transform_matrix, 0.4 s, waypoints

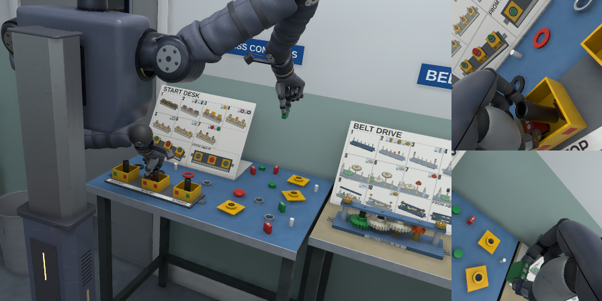R 461 -419 325, -2 -14 -99, 99 -13 0, 10, tips 15 30 124, 15 63 125, 6 45 63, -10 43 56, -22 42 51. L 328 -12 43, 4 23 -97, -100 6 -2, 13, tips 14 -27 124, 15 -66 125, 7 -45 63, -10 -42 56, -22 -42 51. Camera -843 -676 700, 88 30 -38, 36 -93 8
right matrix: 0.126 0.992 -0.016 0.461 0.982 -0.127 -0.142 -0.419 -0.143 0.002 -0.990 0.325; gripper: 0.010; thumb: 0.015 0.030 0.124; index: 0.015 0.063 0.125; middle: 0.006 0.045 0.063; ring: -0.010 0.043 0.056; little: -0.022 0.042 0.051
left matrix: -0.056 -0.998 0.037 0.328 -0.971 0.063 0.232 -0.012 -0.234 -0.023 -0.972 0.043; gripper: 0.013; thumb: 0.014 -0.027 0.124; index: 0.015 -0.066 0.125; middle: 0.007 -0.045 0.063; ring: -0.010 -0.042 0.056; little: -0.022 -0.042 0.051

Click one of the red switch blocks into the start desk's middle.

right matrix: 0.126 0.992 -0.017 0.461 0.982 -0.127 -0.142 -0.419 -0.143 0.002 -0.990 0.325; gripper: 0.000; thumb: 0.019 0.066 0.108; index: 0.022 0.028 0.107
left matrix: -0.056 -0.998 0.034 0.328 -0.971 0.062 0.232 -0.012 -0.234 -0.020 -0.972 0.042; gripper: 0.029; thumb: 0.016 -0.016 0.125; index: 0.015 -0.078 0.126; middle: 0.006 -0.042 0.071; ring: -0.010 -0.040 0.063; little: -0.021 -0.040 0.056
